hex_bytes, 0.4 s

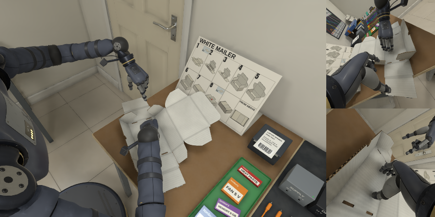R -38 749 500, 32 93 18, -41 -3 91, 71, tips 14 4 125, 21 90 126, 4 90 125, -12 90 122, -27 91 108. L -112 657 683, 3 100 -3, -70 4 72, 62, tips 15 6 124, 15 -99 125, 6 -44 74, -10 -40 66, -21 -39 60. Base. Camera 1569, 1 75 67, 100 -1 0

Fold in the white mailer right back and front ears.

8008008008008008006D37F380D7F77F77FF7F28008008008008008008008008008008008008008008000007FF8437F48447A37F27E2506A817D955AADB7C1605A74800800800
